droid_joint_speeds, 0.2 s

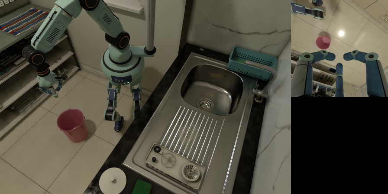R joints 42 16 99 9 57 -16, 349 -313 941, 0 0 -100, 87 -50 0, 24, tips 0 -20 132, 17 10 133, -17 10 133. Torso joints 182. Base. Camera 1029 169 1714, -64 0 -77, 1 100 -1

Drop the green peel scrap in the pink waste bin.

[0.01, 0.00, 0.01, 0.01, 0.00, -0.01, 0.84, 0.000, 0.000, 0.000, 0.000, 0.000, 0.000, 0.000, 0.000, 0.000, 0.000, -0.014, 0.011, 0.33]
